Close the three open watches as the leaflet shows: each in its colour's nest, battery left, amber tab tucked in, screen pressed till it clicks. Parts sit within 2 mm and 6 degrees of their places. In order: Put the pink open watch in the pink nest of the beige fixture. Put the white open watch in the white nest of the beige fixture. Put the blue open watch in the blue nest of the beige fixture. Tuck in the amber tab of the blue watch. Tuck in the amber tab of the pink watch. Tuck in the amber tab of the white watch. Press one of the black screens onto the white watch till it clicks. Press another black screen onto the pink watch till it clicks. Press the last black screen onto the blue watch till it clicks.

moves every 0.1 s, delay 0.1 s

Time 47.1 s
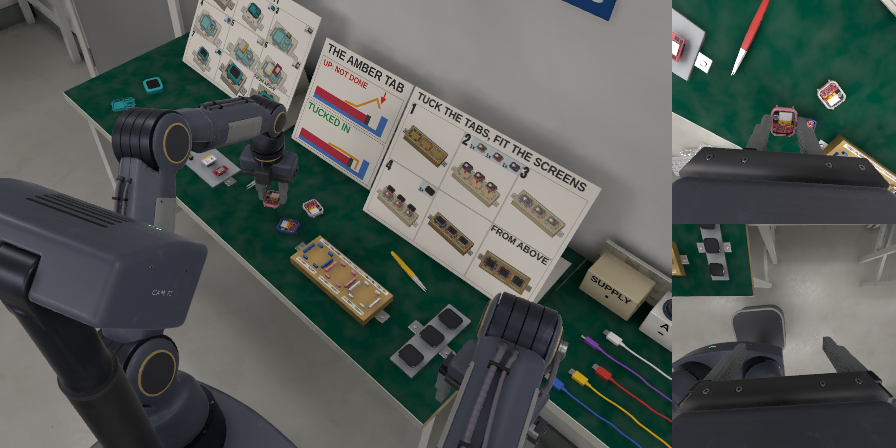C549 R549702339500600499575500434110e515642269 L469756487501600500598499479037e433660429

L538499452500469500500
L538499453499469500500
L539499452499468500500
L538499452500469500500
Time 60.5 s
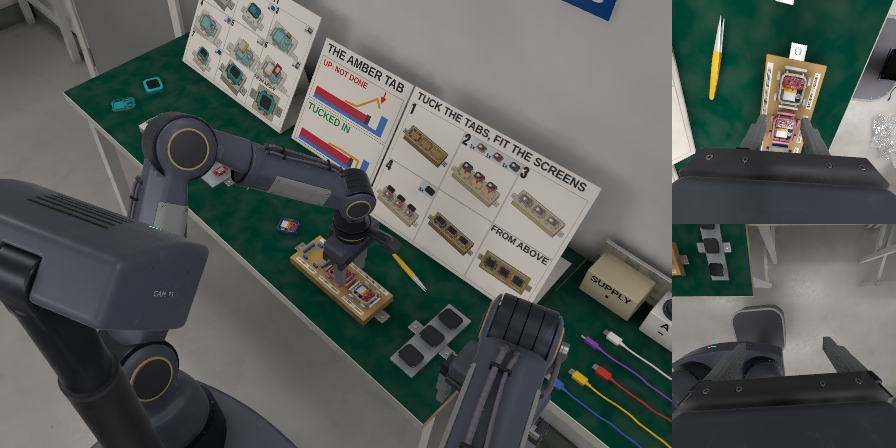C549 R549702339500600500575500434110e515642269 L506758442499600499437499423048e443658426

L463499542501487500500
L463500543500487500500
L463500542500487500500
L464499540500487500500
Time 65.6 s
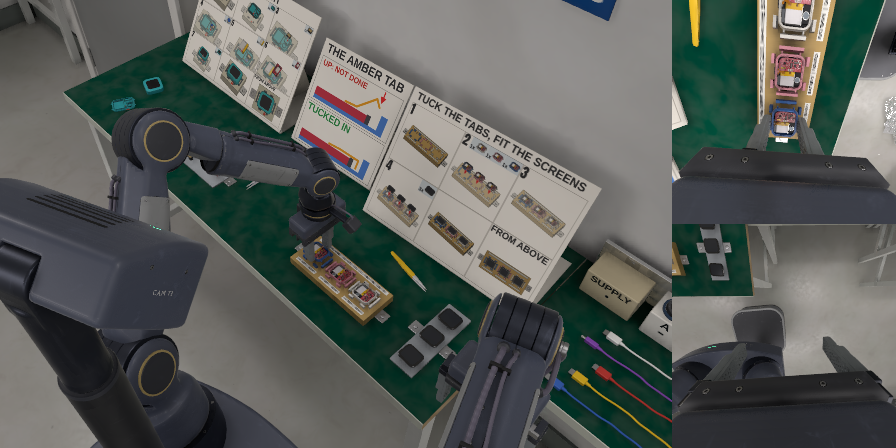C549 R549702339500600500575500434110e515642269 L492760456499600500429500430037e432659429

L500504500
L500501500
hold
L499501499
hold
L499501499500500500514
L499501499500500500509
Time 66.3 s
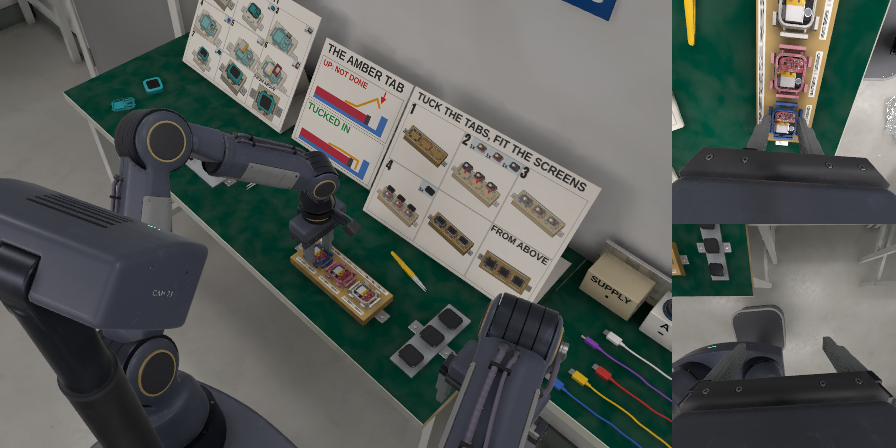C549 R549702339500600500575500434110e515642269 L492763456499600500429500430037e433660430

hold
hold
hold
hold
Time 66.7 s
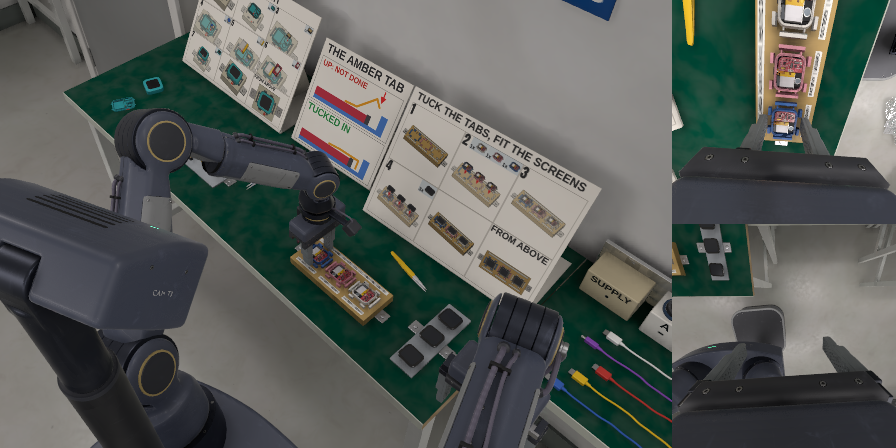C549 R549702339500600500575500434110e515642269 L492763456499600500429499430047e433660430

L500500500
L500496500
L499491499
L496489496
L493492493
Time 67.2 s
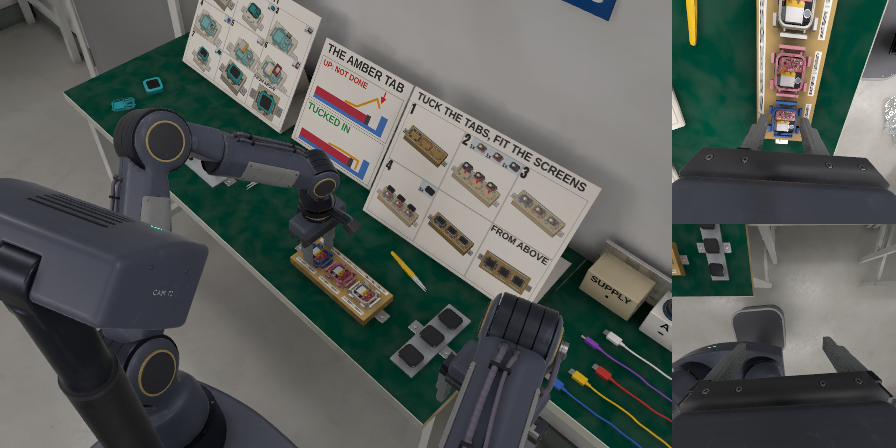C549 R549702339500600499575500434110e515642269 L492761456499600500429499430046e432659429

L491497492
L492500492
L495504495
L498507498
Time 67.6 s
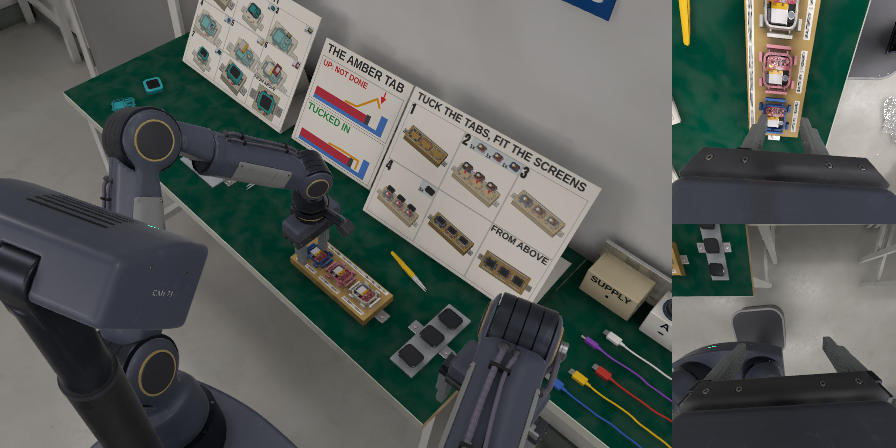C549 R549702339500600500575500434110e515642269 L489759453500600500429500430046e430657427

L499508499
L499506499
hold
L499501499
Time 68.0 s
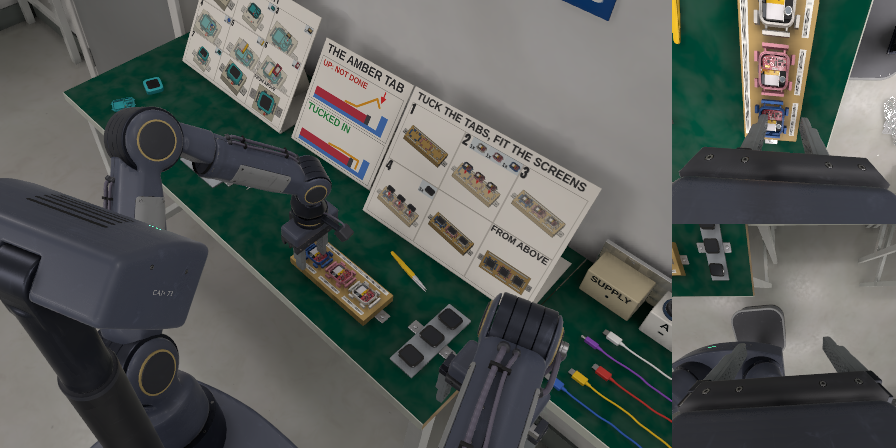C549 R549702339500600500575500434110e515642269 L488762453500600500429500430046e430657428

L499497499
L500493498
L505491495
L511491489
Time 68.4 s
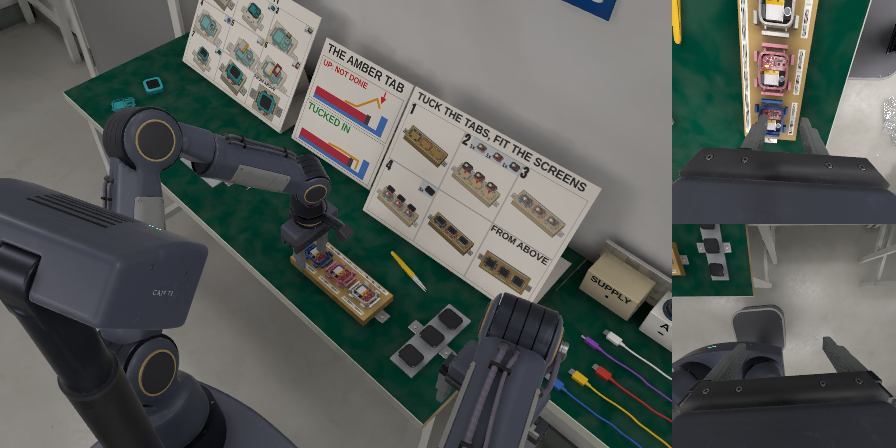C549 R549702339500600499575500434110e515642269 L488761452499600500429500430046e430657427

L520494479
L525498472
L521501477
L514503485
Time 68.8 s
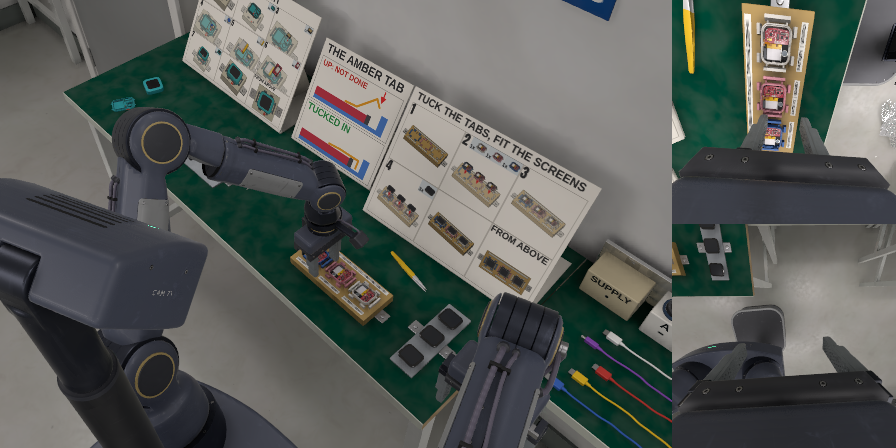C549 R549702339500600500575500434110e515642269 L496759444499600500429500430046e435656426

L506506493
L501507498
L499506500
L499505499
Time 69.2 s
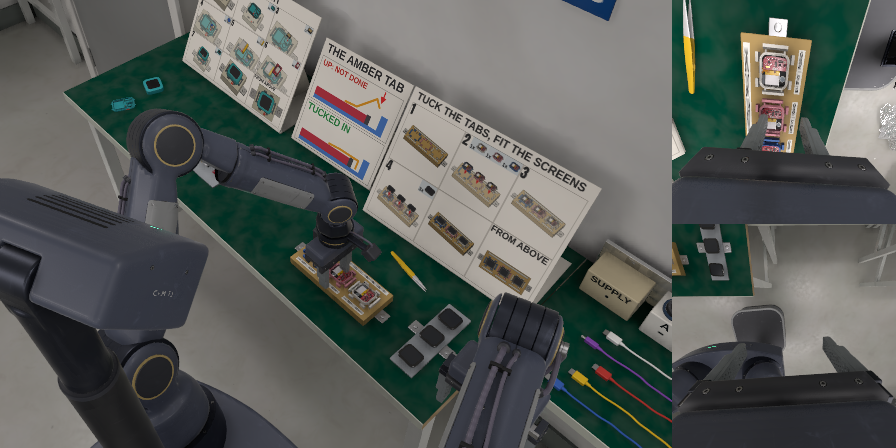C549 R549702339500600500575500434110e515642269 L500761440499600500429500430046e439657426

L499503499
L499501499
L499497499
L500493498
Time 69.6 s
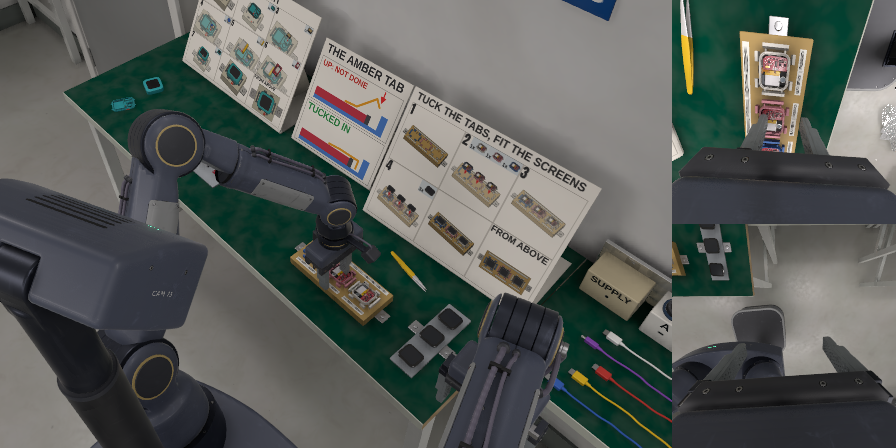C549 R549702339500600500575500434110e515642269 L500762440500600501429500430046e439657426

L505491494
L511491488
L519494479
L525498473
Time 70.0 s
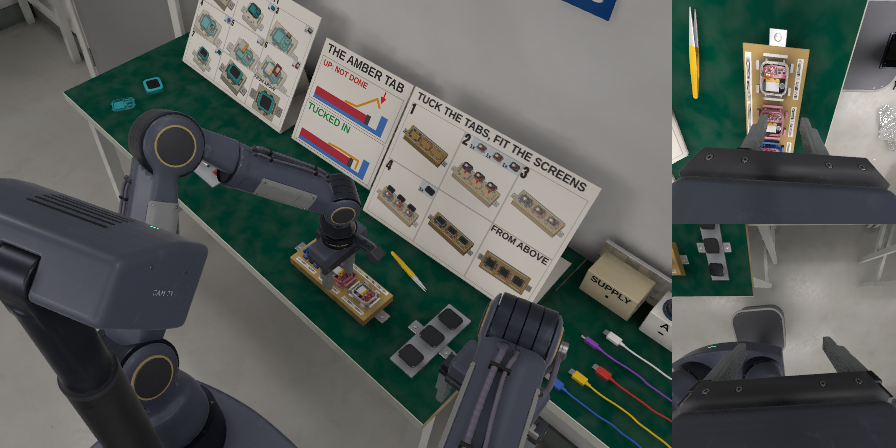C549 R549702339500600500575500434110e515642269 L502760439499600500429500430046e440656425

L521501478
L514503485
L506506493
L501507498
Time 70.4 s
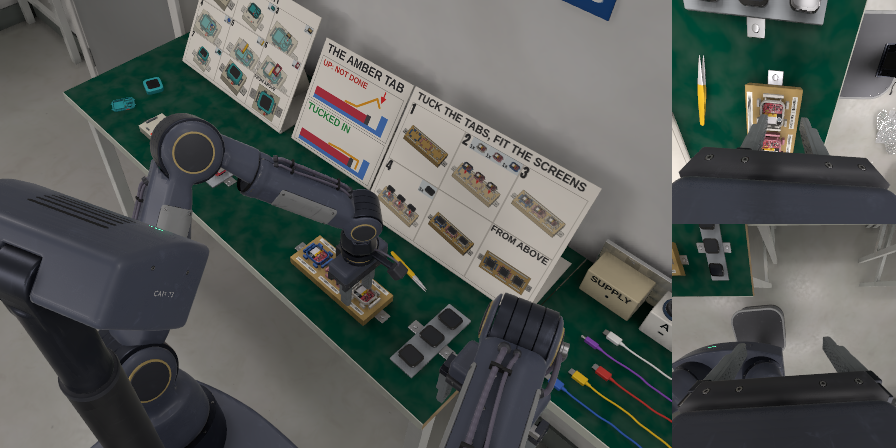C549 R549702339500600500575500434110e515642269 L512760429499600500429499430046e447657423

L499506499
L499505499
L499503500
hold
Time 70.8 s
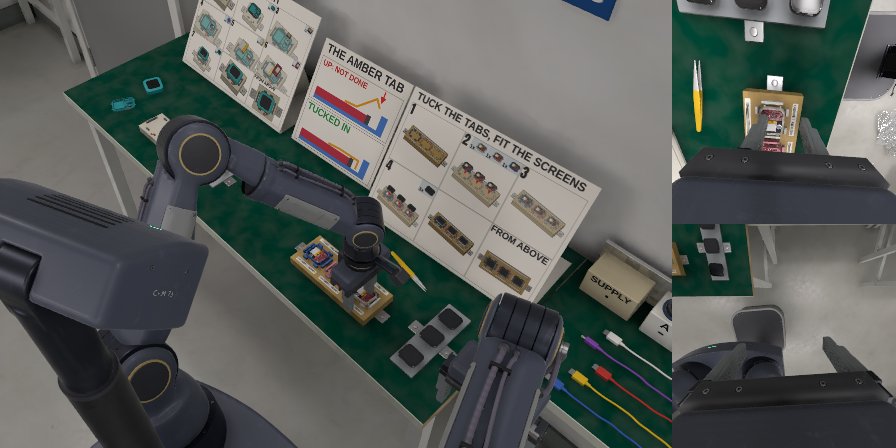C549 R549702339500600500575500434110e515642269 L512762428499600500429500430046e449658424

L499500500
L499497499
L502492496
L506488491
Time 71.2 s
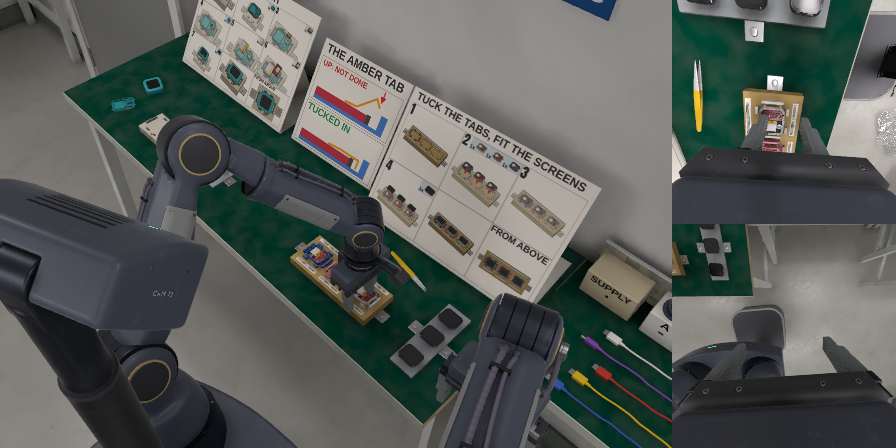C549 R549702339500600500575500434110e515642269 L512762428499600500429500430046e449658423

L516490479500501500500
L526494469
L533497461500502500500
L535499457
